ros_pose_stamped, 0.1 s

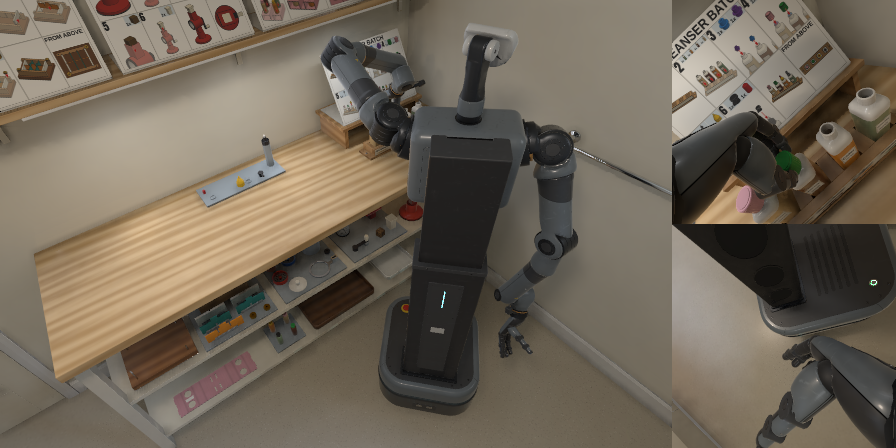R -120 -299 467, -80 -39 -46, 23 52 -82, 96, tips 17 -13 122, 29 106 123, 6 107 125, -18 107 121. L 599 262 1018, 0 0 -100, -77 -63 0, 23, tips 18 -27 123, 25 -67 125, 6 -66 125, -14 -43 56. Base. Camera -935 98 1896, 68 20 -70, 21 -97 -8
right_pose: {position: {x: -0.1196, y: -0.2991, z: 0.4670}, orientation: {x: -0.308, y: -0.798, z: 0.378, w: 0.353}}
right_gripper: {position: 0.0960}
right_thumb: {thumb_x: 0.0169, thumb_y: -0.0127, thumb_z: 0.1220}
right_index: {index_x: 0.0291, index_y: 0.1060, index_z: 0.1235}
right_middle: {middle_x: 0.0056, middle_y: 0.1069, middle_z: 0.1246}
right_ring: {ring_x: -0.0180, ring_y: 0.1068, ring_z: 0.1211}
left_pose: {position: {x: 0.5992, y: 0.2615, z: 1.0177}, orientation: {x: -0.903, y: 0.429, z: 0.000, w: 0.001}}
left_gripper: {position: 0.0232}
left_thumb: {thumb_x: 0.0176, thumb_y: -0.0270, thumb_z: 0.1233}
left_index: {index_x: 0.0254, index_y: -0.0673, index_z: 0.1245}
left_middle: {middle_x: 0.0056, middle_y: -0.0661, middle_z: 0.1246}
left_ring: {ring_x: -0.0135, ring_y: -0.0425, ring_z: 0.0564}
base: {forward: 0.0000, left: 0.0000, turn_left: 0.000}

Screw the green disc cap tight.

right_pose: {position: {x: -0.1193, y: -0.2988, z: 0.4670}, orientation: {x: -0.308, y: -0.798, z: 0.378, w: 0.353}}
right_thumb: {thumb_x: 0.0168, thumb_y: -0.0126, thumb_z: 0.1220}
left_pose: {position: {x: 0.5993, y: 0.2629, z: 1.0166}, orientation: {x: -0.799, y: 0.602, z: 0.000, w: -0.001}}
left_gripper: {position: 0.0080}
left_thumb: {thumb_x: 0.0183, thumb_y: -0.0413, thumb_z: 0.1194}
left_index: {index_x: 0.0243, index_y: -0.0600, index_z: 0.1226}
left_middle: {middle_x: 0.0056, middle_y: -0.0601, middle_z: 0.1216}
left_ring: {ring_x: -0.0134, ring_y: -0.0425, ring_z: 0.0563}
